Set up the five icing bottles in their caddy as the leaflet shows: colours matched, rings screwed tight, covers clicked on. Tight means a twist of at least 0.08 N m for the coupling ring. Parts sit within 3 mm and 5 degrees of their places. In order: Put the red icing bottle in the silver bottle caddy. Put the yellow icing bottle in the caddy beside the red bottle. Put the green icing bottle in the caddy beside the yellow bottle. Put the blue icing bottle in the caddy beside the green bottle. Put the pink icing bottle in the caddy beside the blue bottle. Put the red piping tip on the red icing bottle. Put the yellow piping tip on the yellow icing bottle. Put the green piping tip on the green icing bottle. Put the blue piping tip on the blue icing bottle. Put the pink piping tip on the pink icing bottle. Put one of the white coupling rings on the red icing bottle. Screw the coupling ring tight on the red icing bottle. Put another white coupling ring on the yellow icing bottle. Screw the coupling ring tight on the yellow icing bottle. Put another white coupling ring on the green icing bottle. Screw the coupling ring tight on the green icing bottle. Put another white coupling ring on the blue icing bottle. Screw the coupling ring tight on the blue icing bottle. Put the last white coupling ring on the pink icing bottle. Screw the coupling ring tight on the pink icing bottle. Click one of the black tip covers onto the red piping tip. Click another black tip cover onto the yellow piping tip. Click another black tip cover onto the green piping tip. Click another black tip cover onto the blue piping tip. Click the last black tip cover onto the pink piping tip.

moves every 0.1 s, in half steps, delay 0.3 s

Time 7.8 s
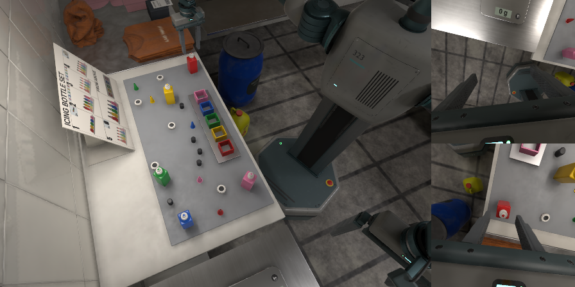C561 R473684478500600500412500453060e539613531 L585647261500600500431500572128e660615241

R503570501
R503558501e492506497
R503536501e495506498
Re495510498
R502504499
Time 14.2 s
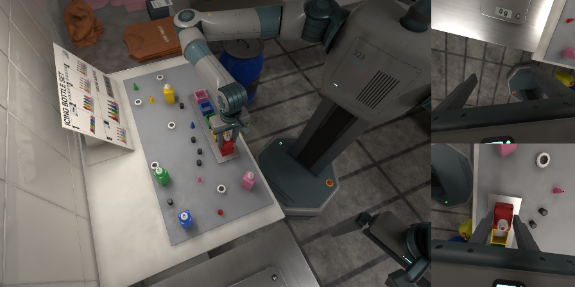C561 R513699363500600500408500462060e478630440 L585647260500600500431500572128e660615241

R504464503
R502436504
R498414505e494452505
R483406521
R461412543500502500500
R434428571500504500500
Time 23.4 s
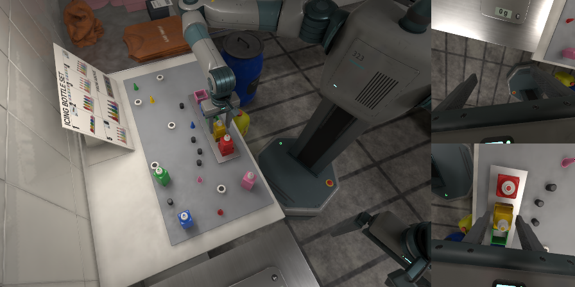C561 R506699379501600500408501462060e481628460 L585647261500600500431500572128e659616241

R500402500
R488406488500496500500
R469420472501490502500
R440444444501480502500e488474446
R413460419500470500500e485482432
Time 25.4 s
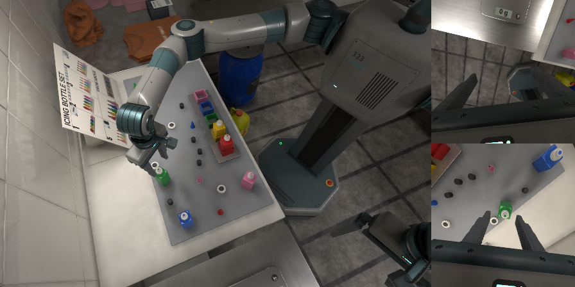C561 R453683330501600501455501411060e480620411 L585647260500600500431500572128e660615241

hold
R501510502498504501500
R503532501498512501500
R503556501498514501500
R503576501
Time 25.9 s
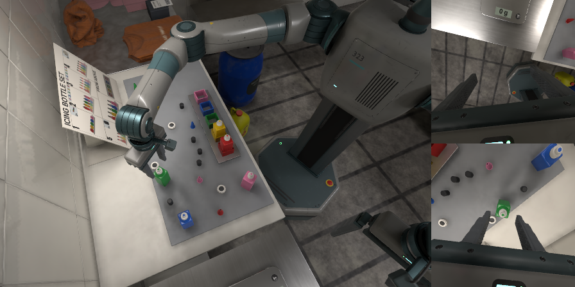C561 R453684330500600500456500410060e480621411 L585647260500600500431500572128e660615241

R501578502
R503570501500502500500
R503548501
R503526501
hold
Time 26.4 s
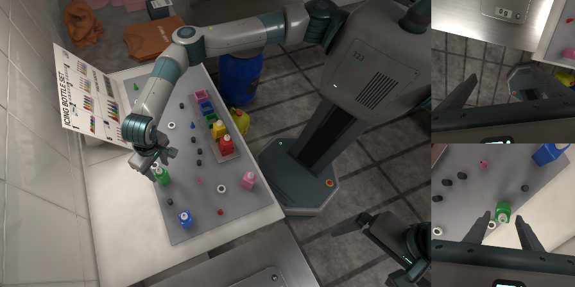C561 R453695330500600499450499413060e480626411 L585647260500600500431500572128e660615241

hold
hold
R501498502500500500471
hold
hold
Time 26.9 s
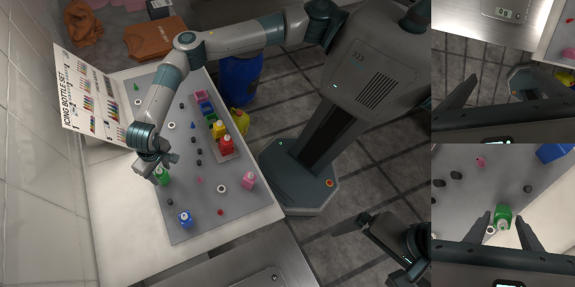C561 R453702329500600499450499414060e481630411 L585647260500600500431500572128e660615241

hold
R503494501
R505476506
R514452516500502500500
R531424543500508500500
R550406569500516500500e484456574
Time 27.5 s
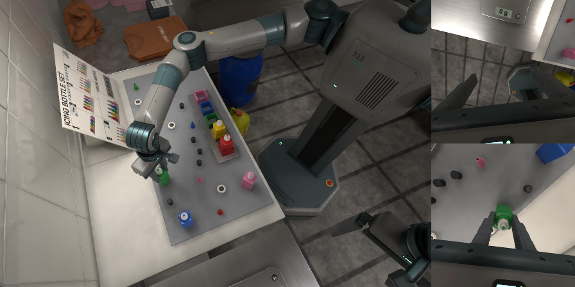C561 R453702330500600500450500414039e481630411 L585647260500600500431500572128e660615241

R568406598500524500500e484456607
R581412615501530497500e488460616
R588424626501534497500e494466624
R592432629501538497500
R594442633501542497500
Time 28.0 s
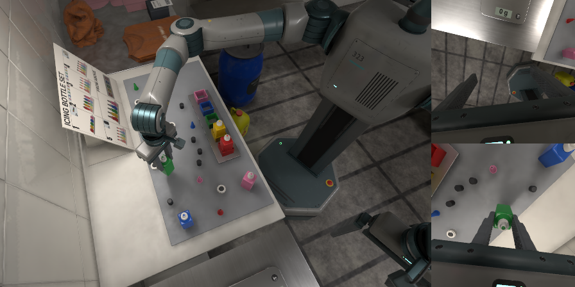C561 R459688338499600499444499417039e478623422 L585647260500600500431500572128e660615241

R597450636501544497500
R599460639503544496500
R599470639501544497500
R599488639503540496500
R595508632501536497500e540498618
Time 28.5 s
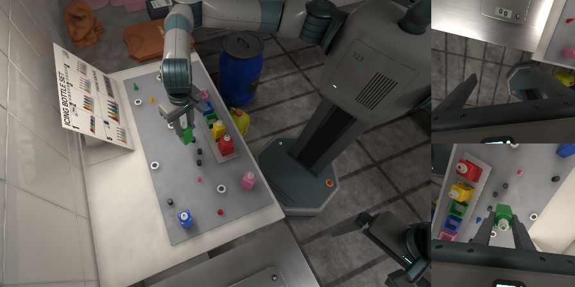C561 R477675364499600499424498435039e478617449 L585647261500600500431500572128e659616241

R579538606501528497500
R556564577501518497500
R534578544
R517574521
R507550506
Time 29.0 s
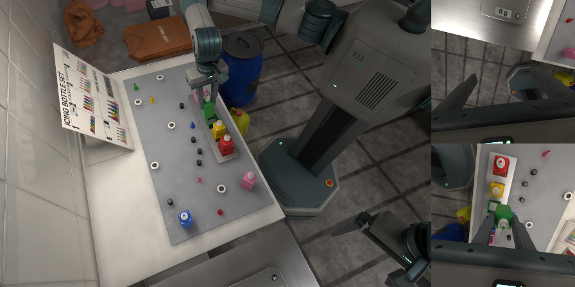C561 R495674391499600499409499458039e485617475 L585647261500600500431500572128e659616241

hold
hold
hold
hold
R503498501
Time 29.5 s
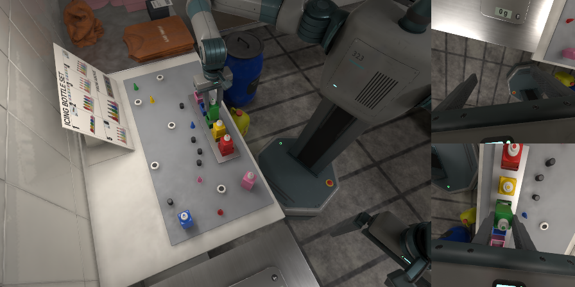C561 R499687396500600500408500461039e488621480 L585647261500600500431500572128e659616241

R501506502
R501520502500502500500
R501534502
R503544501
R502544499
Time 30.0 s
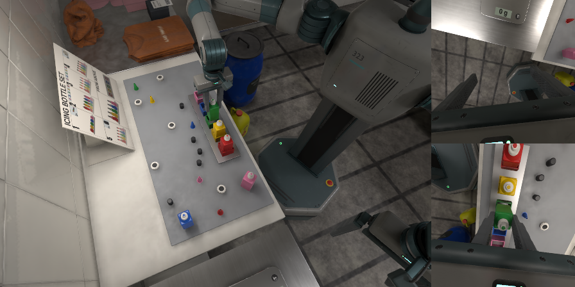C561 R499687396500600500408500461039e488621480 L585647261500600500431500572128e659616241

R503538501
R503528501
R503522501
R503516501
hold
